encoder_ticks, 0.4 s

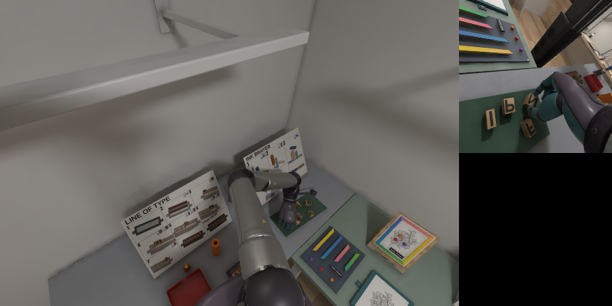R joints 19 102 -60 62 60 86 141, 323 -352 31, 0 0 -100, -81 58 0, 13, tips 15 26 124, 15 64 125, 6 44 71, -10 40 63, -21 40 57. Torso joints 877. Base. Camera 17 116 968, 65 -32 -69, -44 -90 0
2259,3204,1363,2753,2733,3025,3657,13,15,26,124,15,64,125,6,44,71,-10,40,63,-21,40,57,877,0,0,2048

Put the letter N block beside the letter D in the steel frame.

2245,3175,1353,2791,2723,3037,3637,0,16,40,121,17,50,121,6,44,66,-10,40,58,-21,40,54,878,0,0,2048
